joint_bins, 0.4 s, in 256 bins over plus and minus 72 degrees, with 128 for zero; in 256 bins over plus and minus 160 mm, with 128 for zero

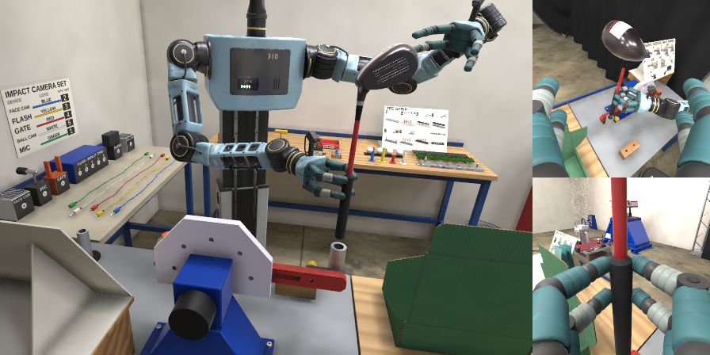R joints 24 4 -45 88 135 28 -27, 627 57 1215, 93 36 0, 36 -93 0, 15, tips 18 -15 129, 19 15 130, -19 16 130, -19 -15 130. L joints 65 65 -28 79 129 -80 54, 543 305 1488, 39 -87 -30, -87 -45 20, 112, tips 18 66 131, 19 -66 131, -19 -66 131, -19 66 131. Torso joints 931. Base. Camera 1215 -306 1513, -88 28 -39, 28 96 4

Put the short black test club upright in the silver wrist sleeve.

125 124 130 123 118 124 134 0 128 128 128 128 128 128 128 128 128 128 128 128 128 128 128 128 128 128 128 255 128 128 128 128 128 128 128 128 128 128 128 128 128 128 128 128
